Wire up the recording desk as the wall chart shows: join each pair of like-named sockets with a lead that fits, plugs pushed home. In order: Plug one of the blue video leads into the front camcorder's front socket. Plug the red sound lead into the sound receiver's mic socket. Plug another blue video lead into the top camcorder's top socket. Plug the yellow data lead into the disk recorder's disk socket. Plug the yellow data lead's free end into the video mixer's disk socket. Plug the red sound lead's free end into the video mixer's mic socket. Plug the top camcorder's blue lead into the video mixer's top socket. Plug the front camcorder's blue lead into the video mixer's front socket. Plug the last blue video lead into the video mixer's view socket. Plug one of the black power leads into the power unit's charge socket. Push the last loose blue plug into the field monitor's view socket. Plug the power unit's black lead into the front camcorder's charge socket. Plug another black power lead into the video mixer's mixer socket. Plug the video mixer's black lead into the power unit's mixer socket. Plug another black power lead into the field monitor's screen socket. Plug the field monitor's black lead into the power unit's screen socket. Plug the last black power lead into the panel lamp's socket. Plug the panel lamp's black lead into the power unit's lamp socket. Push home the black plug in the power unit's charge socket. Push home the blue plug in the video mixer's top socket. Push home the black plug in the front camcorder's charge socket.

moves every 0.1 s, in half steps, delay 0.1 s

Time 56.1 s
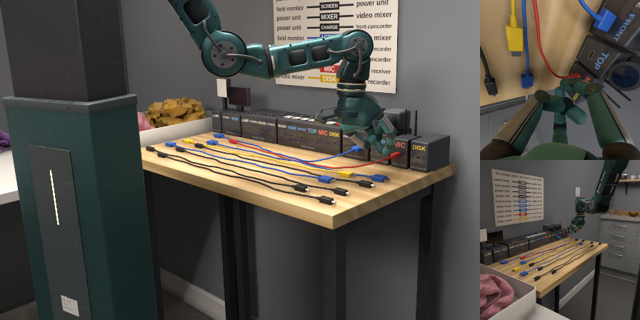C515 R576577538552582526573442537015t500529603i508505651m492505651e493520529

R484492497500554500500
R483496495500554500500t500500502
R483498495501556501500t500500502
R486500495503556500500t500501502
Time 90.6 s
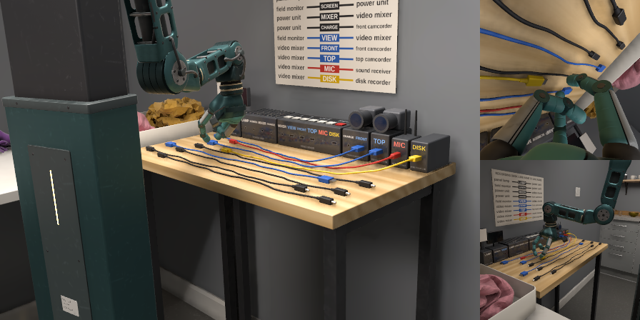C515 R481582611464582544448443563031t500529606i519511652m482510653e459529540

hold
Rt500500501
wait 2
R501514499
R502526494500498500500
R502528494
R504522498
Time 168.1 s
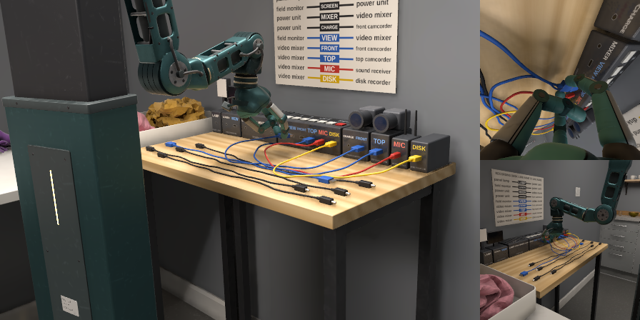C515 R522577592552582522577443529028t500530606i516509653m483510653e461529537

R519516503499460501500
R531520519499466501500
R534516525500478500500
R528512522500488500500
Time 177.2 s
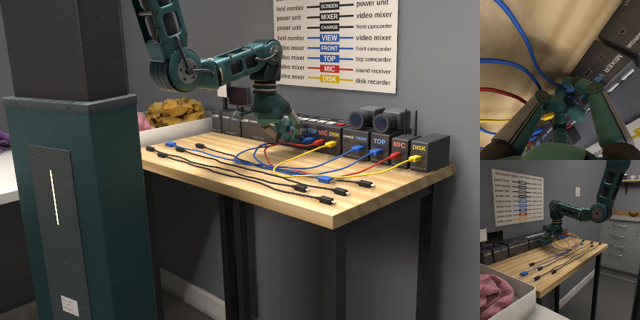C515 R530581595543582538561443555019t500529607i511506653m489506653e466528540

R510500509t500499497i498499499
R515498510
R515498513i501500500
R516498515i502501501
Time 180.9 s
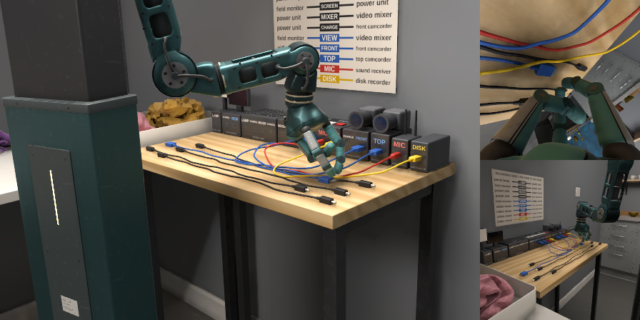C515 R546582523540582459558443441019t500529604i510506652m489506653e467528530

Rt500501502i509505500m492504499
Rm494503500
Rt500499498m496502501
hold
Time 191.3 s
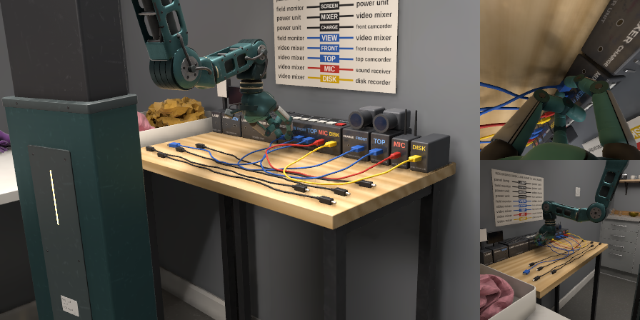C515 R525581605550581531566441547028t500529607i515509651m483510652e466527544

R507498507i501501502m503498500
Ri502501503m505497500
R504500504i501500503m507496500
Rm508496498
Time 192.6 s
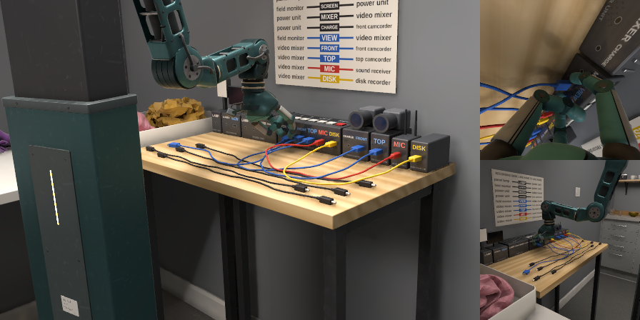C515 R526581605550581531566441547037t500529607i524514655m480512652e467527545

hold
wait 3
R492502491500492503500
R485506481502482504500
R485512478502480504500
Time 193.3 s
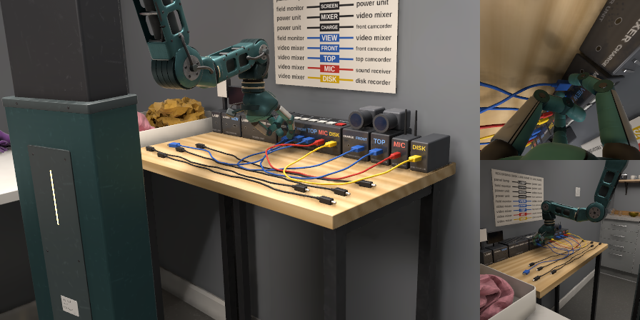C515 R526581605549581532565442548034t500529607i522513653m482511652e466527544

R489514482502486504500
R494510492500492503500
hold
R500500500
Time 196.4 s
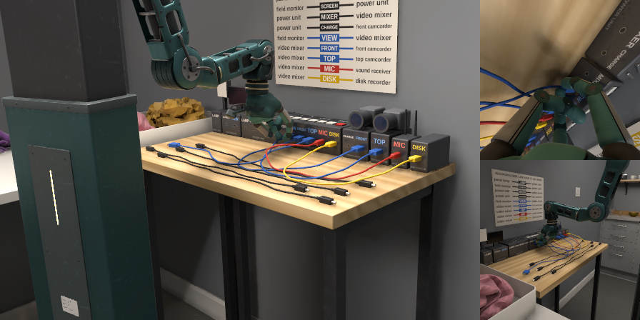C515 R525582603542583538562444555017t500528604i510506652m490506652e467527543

hold
R513498512
R515496513
R515496513
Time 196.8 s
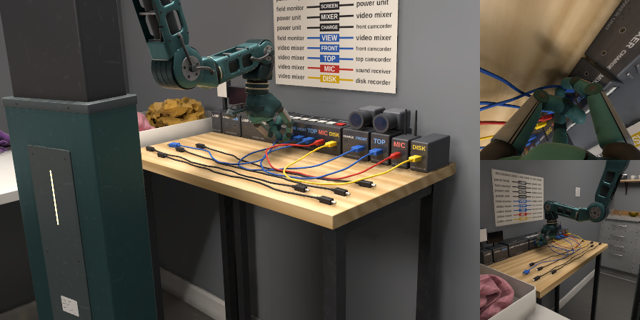C515 R525582603542583537562444555017t500528604i510506653m490506652e467527544

hold
hold
R506500505
R496498496
R481484483501496499500
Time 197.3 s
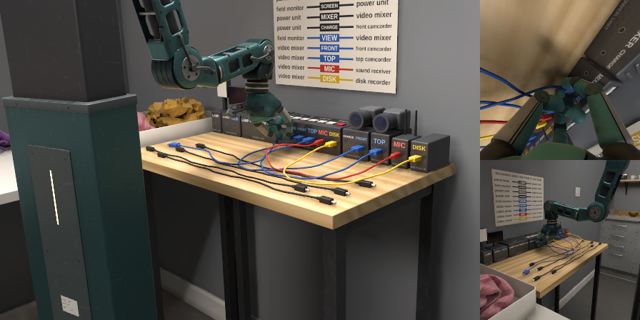C515 R525581603542582538561443555017t500528604i510506653m490506652e467527543

R464470474500488500500i501500499
R444468485501474499500t500501501
R428476506503458497500t500501502
R423488520503448497500t500501502
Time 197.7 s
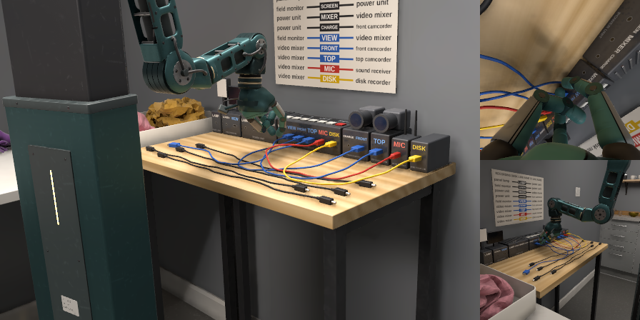C515 R518577600539582542555442560018t500529604i510506652m489506653e462529538

R426496526504444498500
R432500528503442500500t500499498
R435498528501442501500
R438496528499442501500
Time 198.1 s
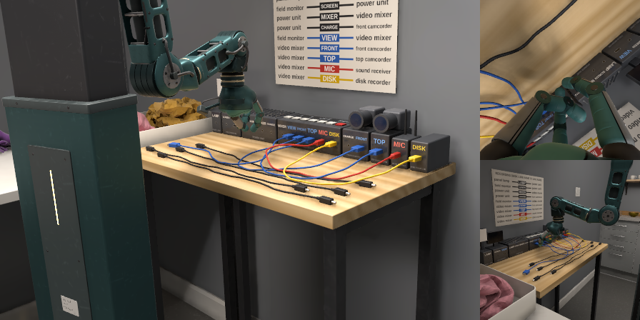C515 R504575605523580555531440574019t500530606i511506652m489506653e457529534

R439498526497442500500
R441498528497442500500
R441500531500442500500
R441500531497442500500t500501501
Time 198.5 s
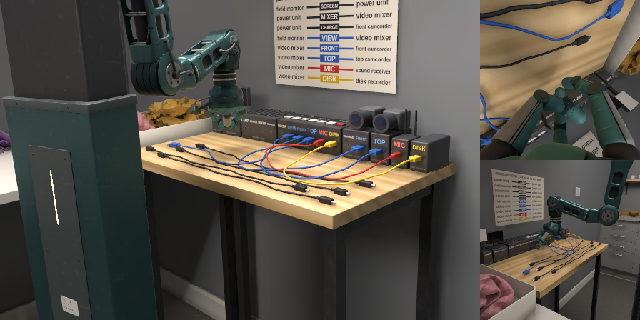C515 R488574611495581558493441581019t500528604i511506652m489506653e457529536

R439498529497442500500t500501502
R437498532497440500500t500501502
R431502535500442500500
R430506537500444500500t500499498
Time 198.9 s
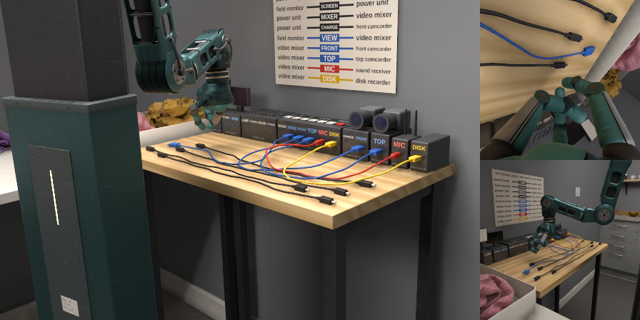C515 R474574618472582550459443571019t500529606i511506652m489506653e458528542

R430512537500448500500
R437518532500456500500
R446522525501464501500
R467526513501478501500
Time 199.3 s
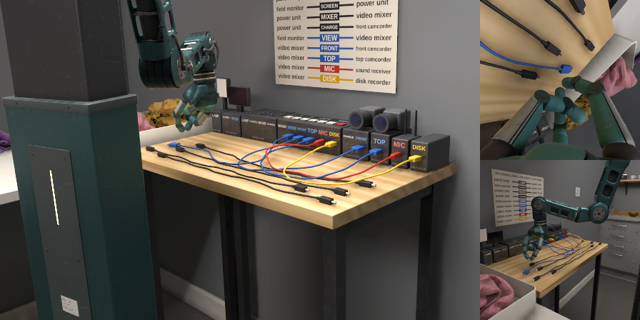C515 R459577625455582535436443551019t500529604i511506652m489506653e458527550

R486526507500490500500t500501501
R499518501500496500500
Rt500501502
Rt500500502
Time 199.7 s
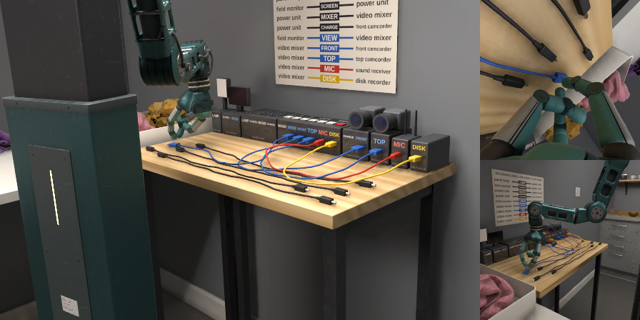C515 R455582627452582530431443544019t500529604i511506652m489506653e457526552

hold
R501498499t500499498
R508484497500502500500
R520470496500506500500
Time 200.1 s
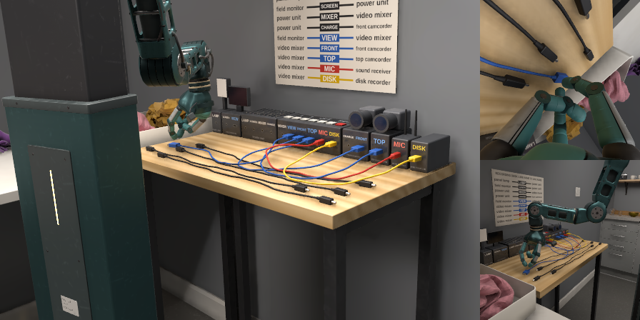C515 R455582627451582530431443543019t500529606i511506652m489506653e457526552

R539476492500520500500
R555490490500532500500
R556504488500532500500
R546512490500528500500t500501501
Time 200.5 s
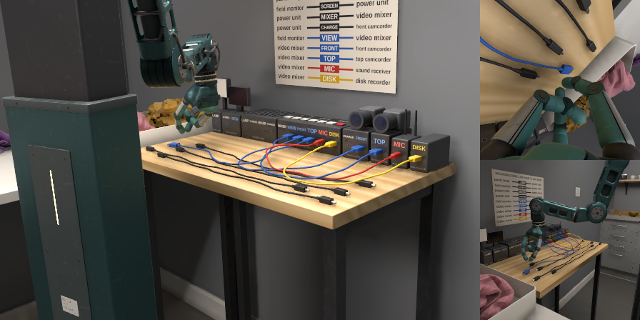C515 R461578625455582535435443550019t500528604i511506652m489506653e459527550

R527518494500518500500t500501502
R510522498t500501502
R503516500
Rt500499498
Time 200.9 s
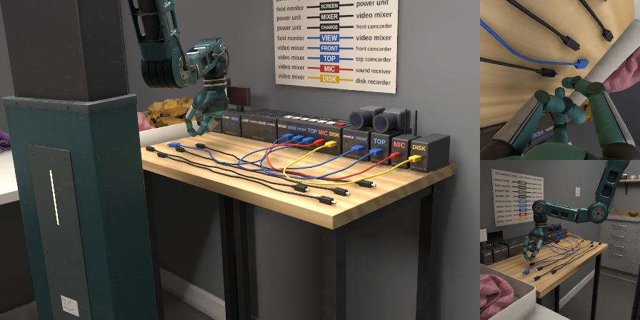C515 R469580624461582542445442560019t500529605i511506652m489506653e460527548

hold
hold
Ri505503501m495503500
Ri505503500
Rt500500501i504502500
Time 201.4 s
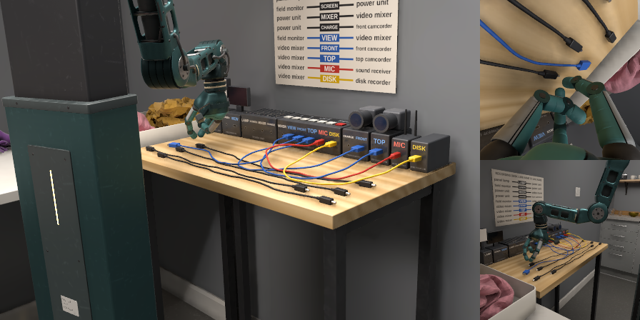C515 R469582624461582542445443560022t500528604i513507653m488507653e460527548

Rt500501501
Rt500501502
R500500500500502500500t500501502
hold
hold
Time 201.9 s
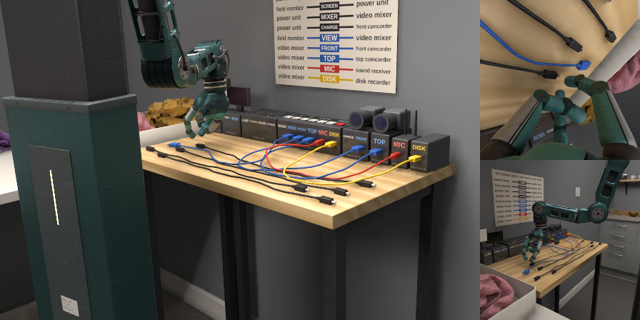C515 R469582624461582542445443560027t500529606i515509652m484509653e460527548

hold
R500514500
R501526501
R500528503500502500500
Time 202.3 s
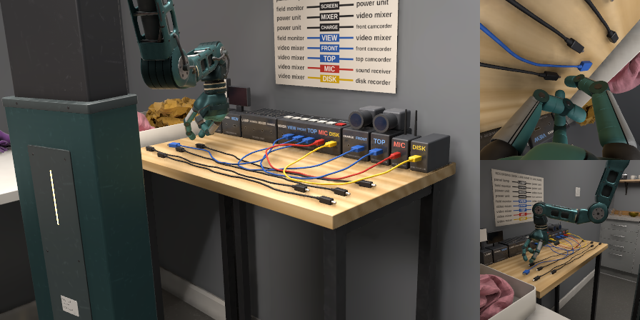C515 R469583624461582543445443561027t500530606i515509652m484509653e460527548

R499522501
R493514496
R492508491
R503502487
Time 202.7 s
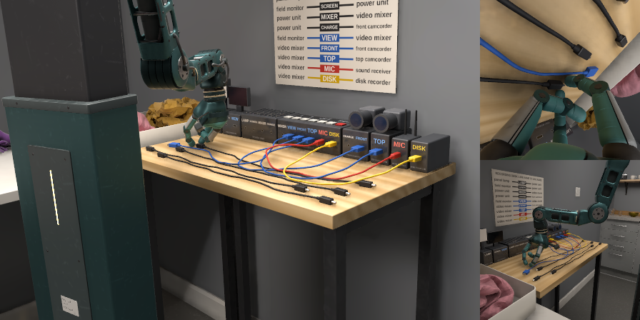C515 R468588624462582543446443561027t500530606i516509652m484509653e459527548

R517498483
R522498482
R519500482
R511502488
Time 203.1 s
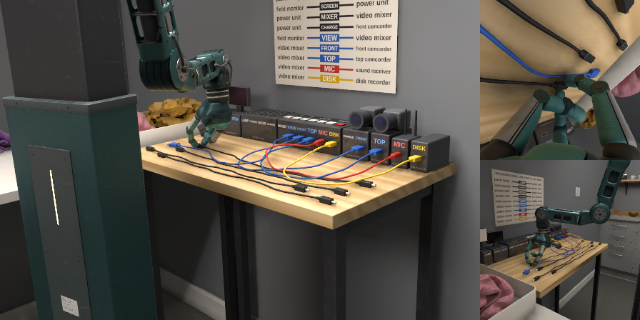C515 R471588621462582543446443561027t500530606i516509652m484509653e459528546

hold
R500500500
hold
Ri493496500m507496500
hold
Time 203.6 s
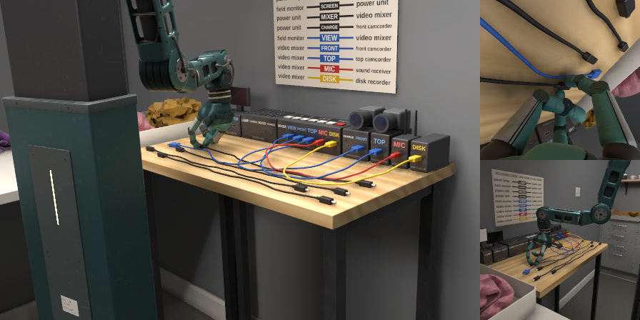C515 R472588619462582543446443561027t500530606i515509652m484509653e459528545

hold
Ri493496499m507496498
Ri490494497m510494496
Ri489493495m513493494
Ri486492493m514492493
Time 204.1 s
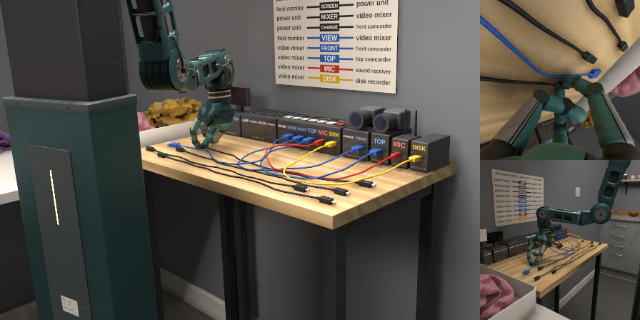C515 R472587619462582543445442561021t500530606i512507655m488507654e459528545

Ri485491491m515491491
hold
Rt500500499
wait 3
R500484500
R501466499499506499500
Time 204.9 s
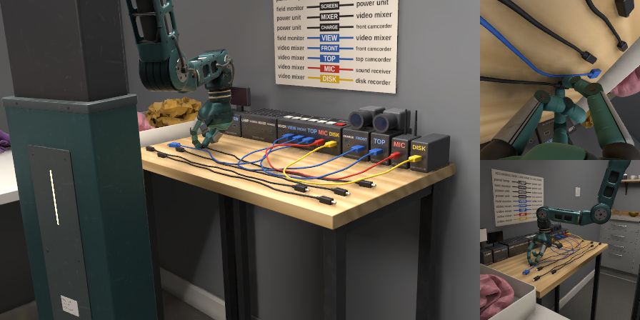C515 R472587619462582543446442561021t500530605i511507654m488507654e459528545

R510454495500522500500
R521456489500536500500
R534468482500548500500
R543480479500554500500
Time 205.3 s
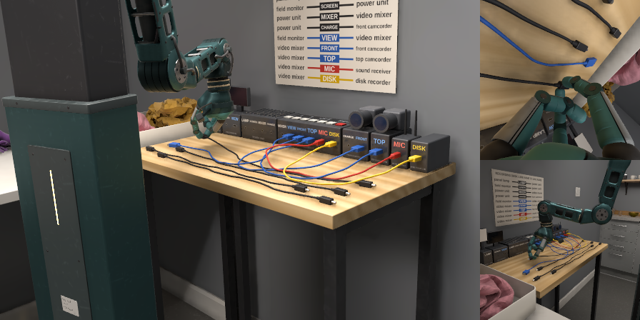C515 R475579618469582548455443568021t500530605i511507654m488507654e459528542

R544490480500556500500
R540494482500556500500
R537496482501556501500
R536498484503556500500
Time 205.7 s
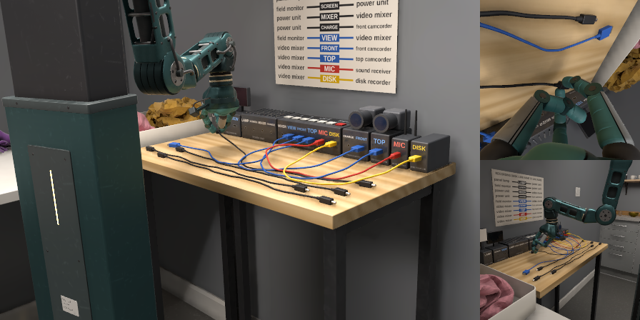C515 R484576614490582556485443581021t500530605i511507654m488507654e458529538

R537498485503556500500
R539498486503556500500
R540500488503556500500
R542504492500556500500
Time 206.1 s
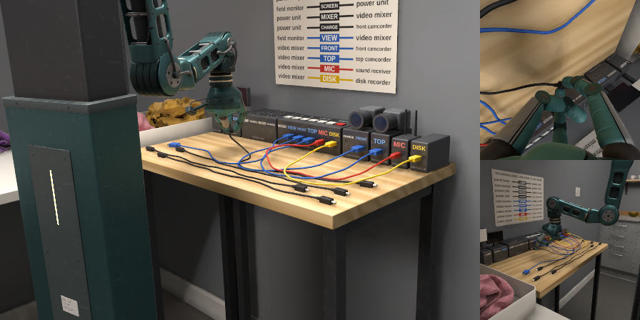C515 R492576612511581558515441579020t500530605i511507654m488507654e457529535

R544506502496554502500
R543508512495550503500
R540512522495544503500
R533516526499536501500
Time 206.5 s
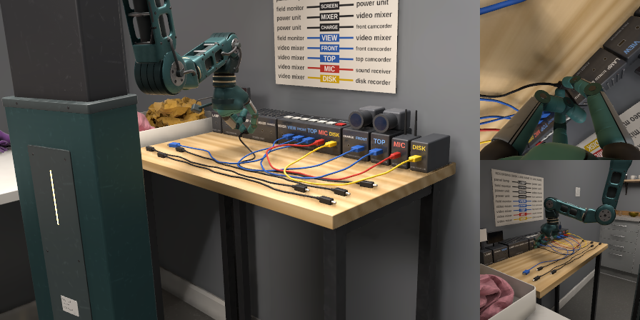C515 R503577611534582546549443566021t500530605i511507654m488507654e459529539

R527516527500524500500
R521514521500514500500
R515506516
R510500509
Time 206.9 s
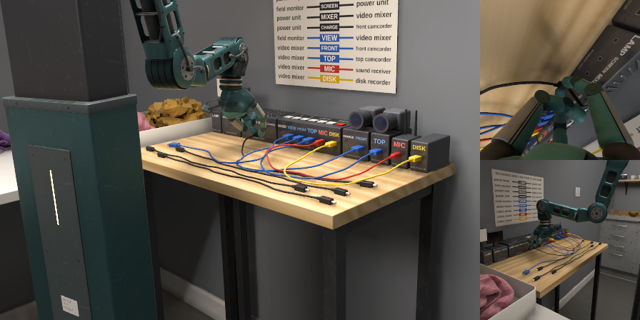C515 R509580616542583538561444556020t500530605i511507654m488507654e463527547

R506498505
hold
hold
hold
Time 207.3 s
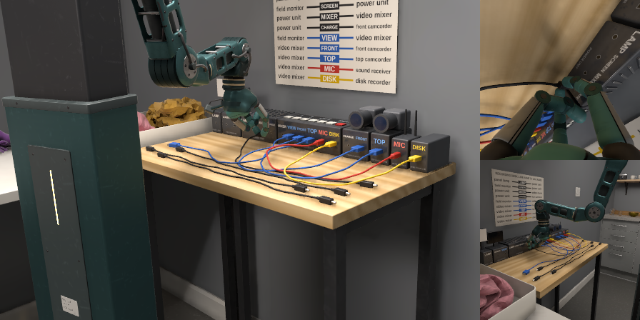C515 R511580617542583538561444555021t500530605i511507654m488507654e464526548

R503500500
R507500501501498499500
R509500505
R509500505500498500500
hold
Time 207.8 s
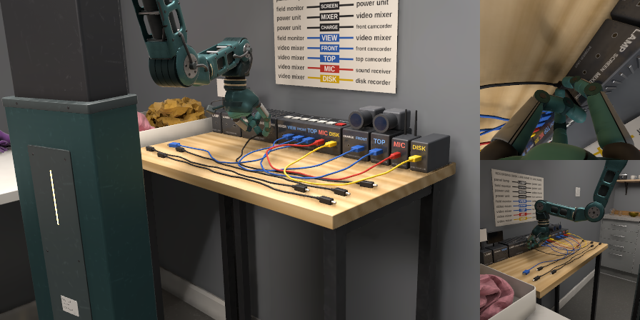C515 R512580618542582538560443556021t500530605i511507654m488507654e465526549

R501500501
hold
hold
R501500501
R502500504
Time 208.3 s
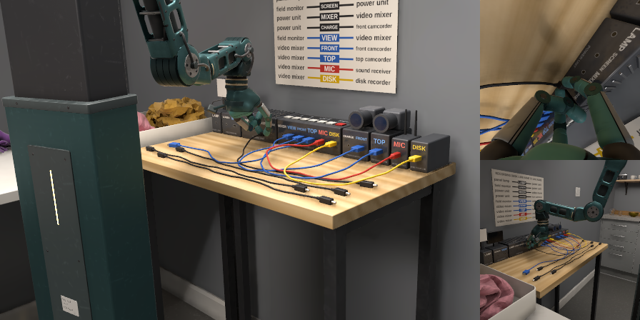C515 R512580618542582538560443556021t500530605i511507654m488507654e465526549

R503500505
R505502507
R505500507
R503498508
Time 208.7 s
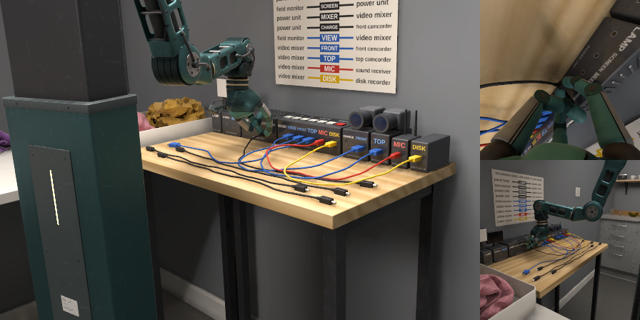C515 R513581619542582538560443556020t500530605i511507654m489507654e466526550

R506500505
R509504502
R509502502
R506498505
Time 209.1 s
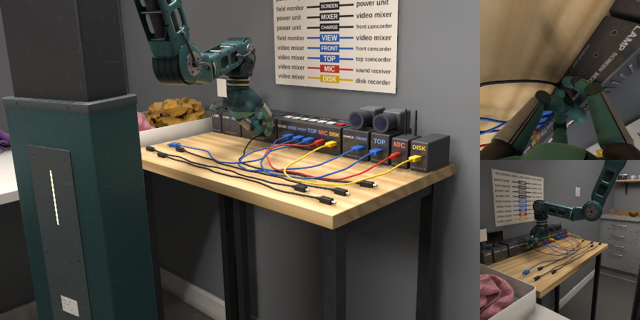C515 R514581620542582538560443556020t500530605i512507654m489506654e466525551

hold
hold
hold
Ri506503501m493504500
Rt500500501i508504500
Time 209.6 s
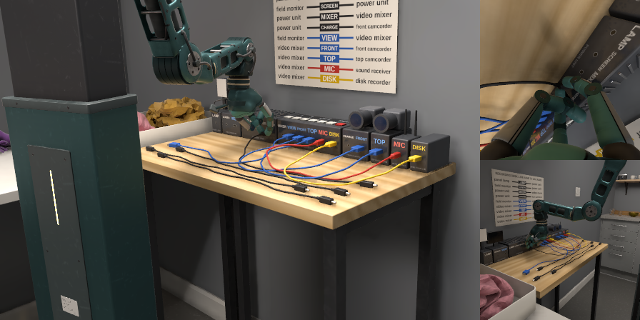C515 R514580620542582538560443556020t500530605i512507654m489506654e466525551

Ri507504499m493504499
Rm494504500
Rt500499498i500500499m498501500
R499500499t500499497m501500500
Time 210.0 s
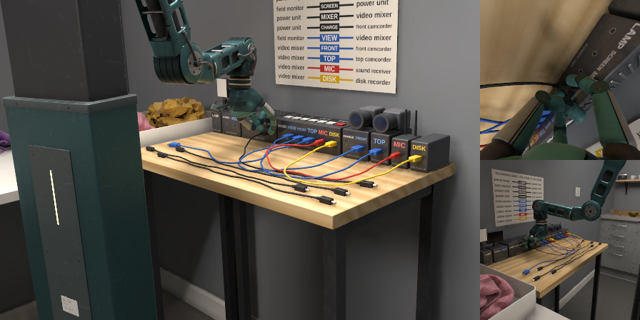C515 R514581620542582538560443556031t500530606i518510653m482510653e467525551

hold
hold
hold
R490500494500502500500t500500501
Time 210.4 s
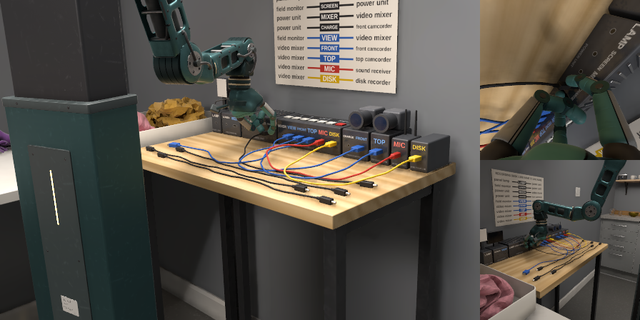C515 R514581620542582538560443556029t500529603i517510653m482510653e467525551

R478502486t500500502
R476504484t500501502
R482504490501502499500t500501502
R491502495
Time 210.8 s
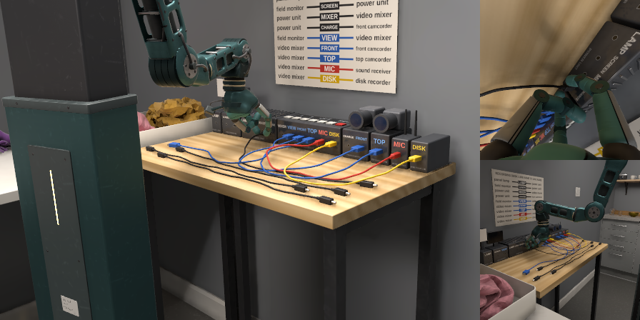C515 R510581618542582538561443555029t500529605i517510653m483510653e464526549

hold
hold
R500502500
Ri492495500m508496500
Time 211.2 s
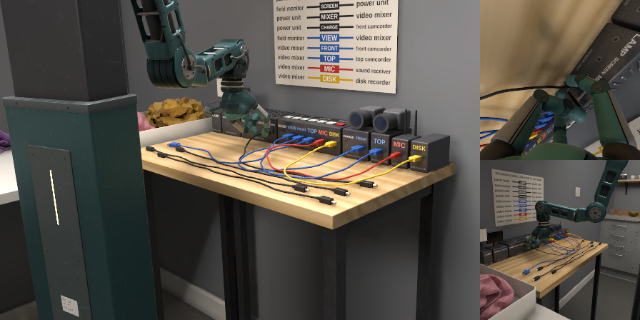C515 R510581617543582538561443555030t500530606i517510653m483510653e463527547

hold
Rm508496499
hold
hold
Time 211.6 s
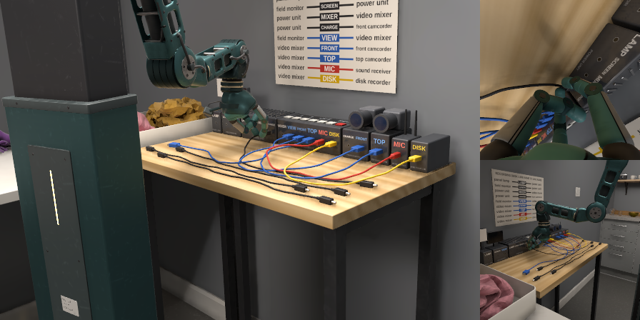C515 R510581617543582538561442555020t500530606i510506653m489506653e463527547

Ri498499498m503498499
Ri497498498m504498499
Rt500499498i496498497m505497499
Rt500499497m506497498
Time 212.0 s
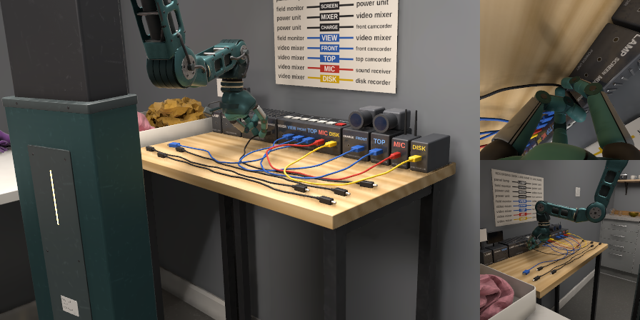C515 R510581617543582538561442555018t500530606i510506653m490506653e463527547

Ri495497498
Ri494497498m506497497
Ri494496498m505497496
hold
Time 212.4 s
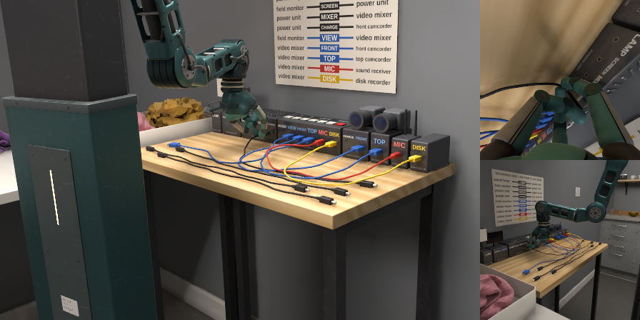C515 R510581617543582538561443555016t500529603i509505653m491505653e463527548

hold
R503500497
R505500497
R508500499
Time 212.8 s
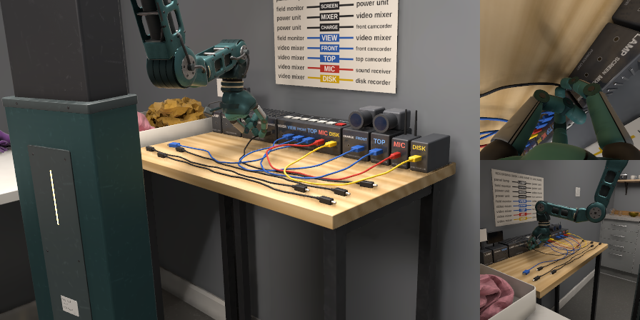C515 R510581617543582538561443555016t500529603i509505653m491505652e463527547

R507500504
R509500508
R512498511501500501500i501501500m500500501
R516496515i502501499
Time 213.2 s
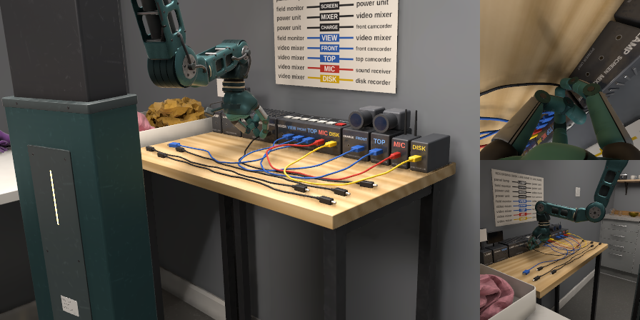C515 R511582617543582538561443555015t500529603i508505653m492505652e464527548

R516496515i503502500m499501502
R518494516t500500501i504502500m498501502
R519494517t500500502i504502502m496502503
Ri504502503m495503503
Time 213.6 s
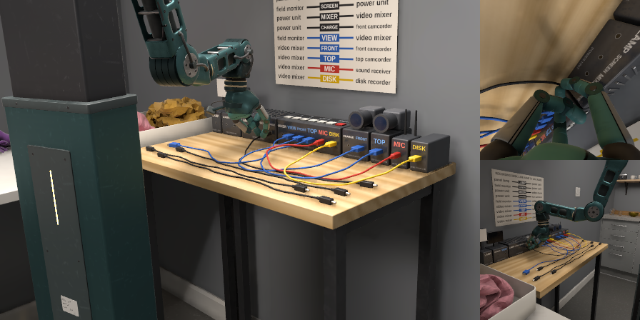C515 R511582617541583538562444556015t500529603i509505651m493504652e465526549

R517496517
hold
hold
R518494516
